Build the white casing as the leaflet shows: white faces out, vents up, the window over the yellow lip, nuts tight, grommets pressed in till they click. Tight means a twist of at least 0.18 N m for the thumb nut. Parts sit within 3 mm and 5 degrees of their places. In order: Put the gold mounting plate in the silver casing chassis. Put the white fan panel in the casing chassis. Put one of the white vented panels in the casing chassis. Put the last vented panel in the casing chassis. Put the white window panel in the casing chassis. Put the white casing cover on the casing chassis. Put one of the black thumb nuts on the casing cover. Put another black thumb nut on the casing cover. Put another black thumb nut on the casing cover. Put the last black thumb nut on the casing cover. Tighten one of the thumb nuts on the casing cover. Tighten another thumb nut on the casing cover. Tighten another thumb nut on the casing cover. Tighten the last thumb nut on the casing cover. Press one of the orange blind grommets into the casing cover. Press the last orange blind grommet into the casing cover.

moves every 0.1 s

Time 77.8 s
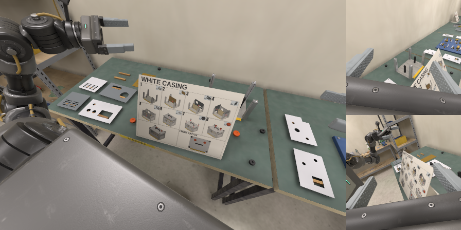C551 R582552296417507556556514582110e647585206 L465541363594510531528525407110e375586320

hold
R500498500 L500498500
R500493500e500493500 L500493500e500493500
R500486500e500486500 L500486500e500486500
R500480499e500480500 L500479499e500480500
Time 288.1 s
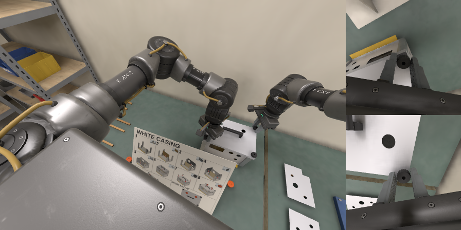C551 R608647342500600500503500600025e603549285 L540647329500600500450500587024e489553349

hold
hold
R499500499500513500500 L500500500500513500500e503494500
R499500499500537500500 L500500500500537500500
R499500499500555500500 L500500500500556500500
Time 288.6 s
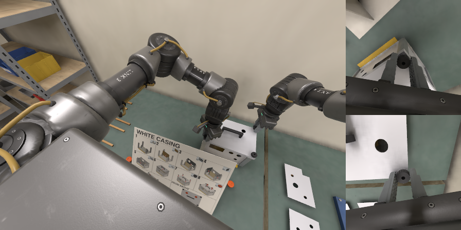C551 R608647342500600500534500594024e603550285 L540647329500600500480500598023e490551349

R499500500500562500500 L500500500500562500500e505486497
R499500500500565500500 L500500500500564500500
R499500500500565500500 L500500500500564500500
R500500500500565500500 L500500500500564500500e508485494
R500500500500564500500 L500500500500564500500
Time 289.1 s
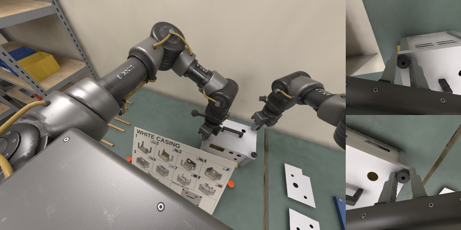C551 R608647342500600500599500512024e604557285 L541647329500600500578500562023e493544347

R500500500501564500500e501506499 L500500500500564500500
R500500500500563500500e500501498 L500500500500563500500
R500500500500564500500e501498500 L500499500500564500500
R500500500500564499500 L500499500500564500500
R501500500500564500500e501500500 L500499500500564501500e504494497
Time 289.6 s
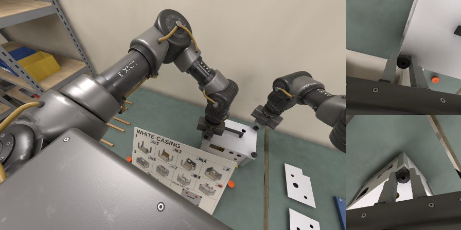C551 R608647342500600500555500417024e604559285 L540647329500600500591500458023e496537344

R501500500500564500500e501498500 L500499500500564500500e502500501
R501500500500564499500e500497500 L500499500500564500500e502500500
R501500500500564499500e501499500 L500499500500564500500e502500501
R501500499500564499500e500499500 L500499500500564500500
R501500499500564499500 L500499500500564500500e499501501
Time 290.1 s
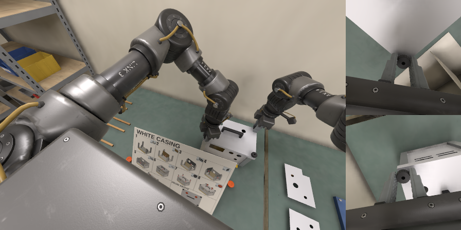C551 R608647342500600500450500414024e604558285 L540647329500600500502500400023e497537344

R501499499500564500500e500502500 L500499500500564500500e499501501
R501499499500564500500e501500500 L500499500500563500500e499504502
R501499499500564499500e500498500 L500499500500564500500
R501499499500564499500e501499500 L500499500500564500500e501500501
R500499499500563500500e501500499 L500499499500564500500e499501502
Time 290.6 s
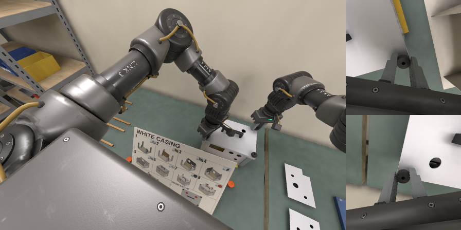C551 R608647342500600500400500506024e604559285 L540647329500600500412500453023e496537344

R500499498500564499500 L500499499500564500500e499501501
R500499498500551499510e501501500 L500499499500551500510
R500499498500527500508 L500499499500527500509
R500499499500508500500
hold
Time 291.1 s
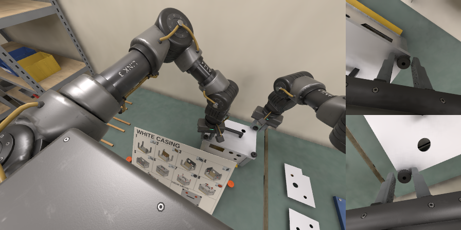C551 R608647342500600500420500560032e604559285 L540647329500600500400500508032e496536344

R499501501500486500500 L500500501500486500500
R499501500500462500500 L500500501500463500500
R500500500500443500500 L500500500500444500500
R500499500500436500500 L499500499500436500500
R500499500500436500500e499484503 L499500499500435500500
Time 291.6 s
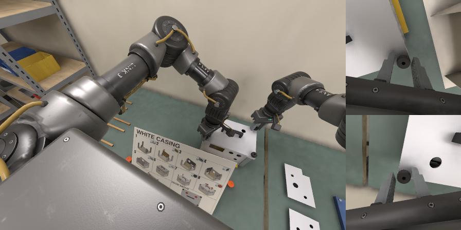C551 R608647342500600500401500487032e604556285 L540647329500600500423500436032e494541346

R499499499500436500500 L500500500500435500500
R500499499500436499500e500489500 L500500500500436500500
R500500500500435500500e499496500 L500500500500435500500
R500500500500436500500e500500500 L500501500500436500500
R500500500500435500500e501500500 L500501500500436500500
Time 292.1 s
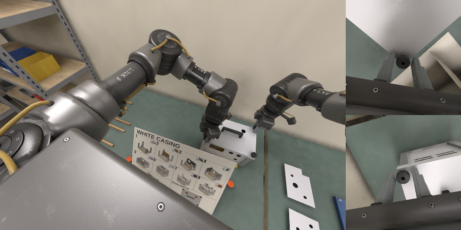C551 R608648342500600500459500409032e604552285 L540648329500600500513500401032e491549349

R500499500500436500500e501500500 L500499500501436500500
R500500500500436500500e500501500 L500500499501436500500
R500499500500436500500e500499501 L500500499500435500500e500503501
R500500500500436500500e499499500 L500500500500436500500
R500500500500436500500e499501499 L500500500500436500500e501498501
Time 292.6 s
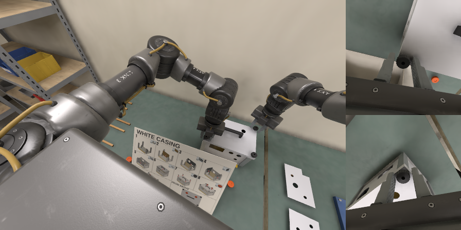C551 R608647342500600500572500431032e604552285 L541647329500600500598500479032e489553349

R500500500500436500500e500501500 L500500500500436500500e501499500
R500500499500436500500e501500499 L500499500500436500500e500500501
R500500500500435500500e500498501 L500500499500435500500e502500499
R500500500500435500500e499500499 L499500499500435500500
R499500500500435500500e499501500 L500500500500435500500e500498501
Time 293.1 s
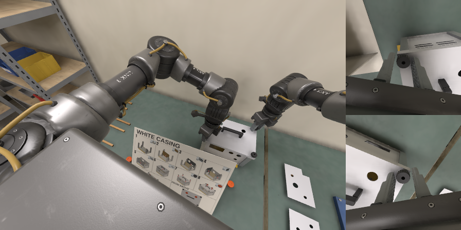C551 R608647342500600500594500535032e603552285 L540647329500600500561500579032e489553349

R500500499500436500500e501501499 L500500500500436500500
R500500499500436500500e501500499 L500499500500436500500e502496500
R500500500500436500500 L499500499500436500500e501499500
R500500500500436500500 L500500500500436500500
R500499500500449500481 L500500500500450500481
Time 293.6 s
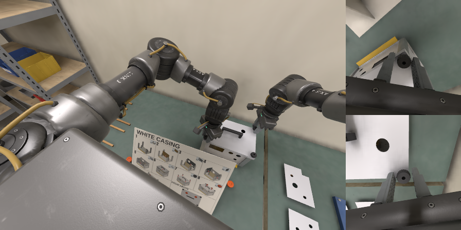C551 R608648342500600500511500599032e603550285 L540648329500600500457500590032e489554349

R500499500500473500500 L499500500500473500500
R499499500500492500500
L500500500500499500500
hold
hold
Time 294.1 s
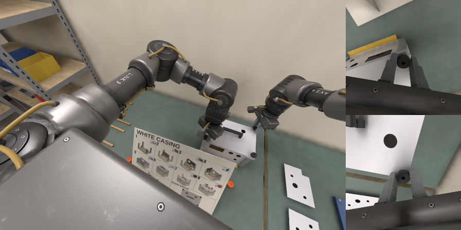C551 R608648342500600500497500600024e603549285 L540648329500600500445500583024e489556349

R500500499500514500500 L500500500500514500500
R500500500500538500500 L500500500500537500500
R500500500500557500500 L500500500500556500500e504488499
R500500500500564500500 L500500500500564500500
R500499500500564500500 L500500500500564500500e505485497
